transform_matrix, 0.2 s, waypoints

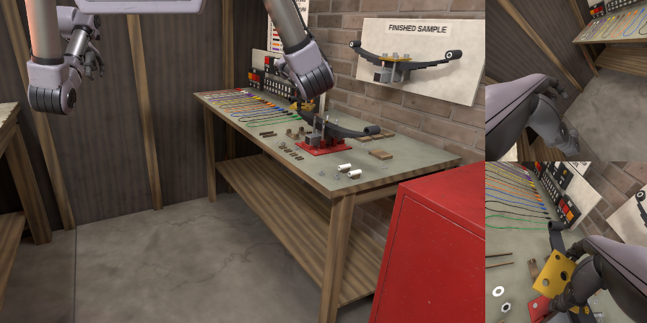R 458 -479 1016, 2 -1 -100, 87 -49 2, 80, tips 14 -2 125, 25 92 125, 5 93 125, -12 43 56, -28 40 51. L 441 300 1143, 0 0 -100, -100 1 0, 38, tips 15 -10 115, 24 -82 117, 5 -43 74, -11 -40 66, -27 -38 59. Base. Camera -801 -149 1353, 91 -6 -41, -7 -100 -1
right matrix: 0.493 0.870 0.018 0.458 0.870 -0.493 -0.007 -0.479 0.003 0.019 -1.000 1.016; gripper: 0.080; thumb: 0.014 -0.002 0.125; index: 0.025 0.092 0.125; middle: 0.005 0.093 0.125; ring: -0.012 0.043 0.056; little: -0.028 0.040 0.051
left matrix: -0.007 -1.000 0.001 0.441 -1.000 0.007 -0.001 0.300 0.001 -0.001 -1.000 1.143; gripper: 0.038; thumb: 0.015 -0.010 0.115; index: 0.024 -0.082 0.117; middle: 0.005 -0.043 0.074; ring: -0.011 -0.040 0.066; little: -0.027 -0.038 0.059
base: 0.000 0.000 0.000

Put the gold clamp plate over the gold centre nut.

right matrix: 0.755 0.656 0.017 0.429 0.656 -0.755 -0.021 -0.519 -0.001 0.027 -1.000 1.014; gripper: 0.065; thumb: 0.018 0.037 0.122; index: 0.023 0.071 0.125; middle: 0.005 0.075 0.123; little: -0.027 0.040 0.051
left matrix: -0.007 -1.000 0.001 0.441 -1.000 0.007 0.001 0.300 -0.001 -0.001 -1.000 1.143; thumb: 0.016 -0.010 0.115
